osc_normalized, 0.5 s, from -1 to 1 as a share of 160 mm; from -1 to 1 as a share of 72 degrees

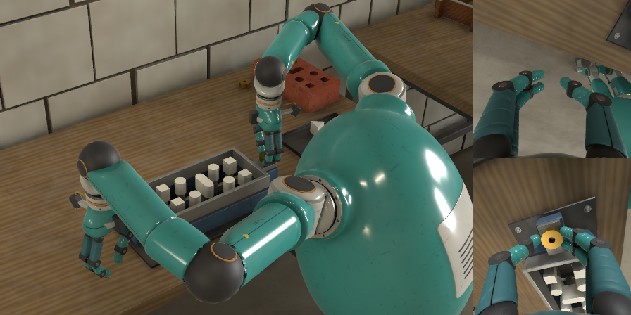R 317 -125 940, 0 0 -100, -79 62 0, 30, tips 0 -27 146, 12 20 147, -12 22 147. L 347 459 1029, -1 0 -100, -15 -99 0, 24, tips 0 21 146, 12 -20 146, -12 -20 147. Base. Camera -391 1312 2059, 39 -72 -58, -87 -49 2

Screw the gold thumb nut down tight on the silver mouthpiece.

[0.003, -0.002, 0.003, -0.003, 0.001, 0.693, 0.38, 0.000, -0.006, 0.000, 0.000, 0.046, 0.000, 0.000, 0.024, -0.006, 0.000, 0.000, 0.000, 0.000, 0.000, 0.000, 0.62, 0.000, 0.000, 0.000, 0.000, 0.000, 0.000, 0.000, 0.000, 0.000, 0.000, 0.000, 0.000]
